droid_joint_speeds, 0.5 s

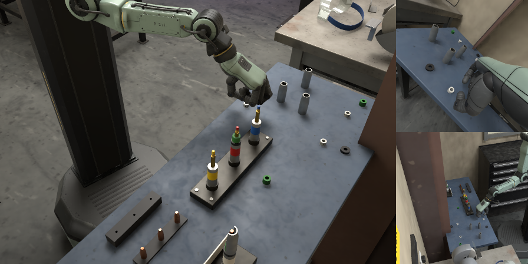R joints -36 -3 95 -5 -56 9, 465 285 34, 0 -1 -100, 87 48 -1, 14, tips 22 33 129, 23 80 130, 8 52 89, -14 49 80. Torso joints 835. Base. Camera 1077 -351 767, -57 43 -70, 60 80 0

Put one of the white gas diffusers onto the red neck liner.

[-0.09, 0.01, -0.10, -0.07, 0.09, 0.13, 0.87, 0.000, 0.000, 0.000, 0.000, 0.000, 0.000, 0.000, 0.000, 0.000, 0.000, 0.000, 0.000, 0.000, 0.000, 0.000, 0.000]
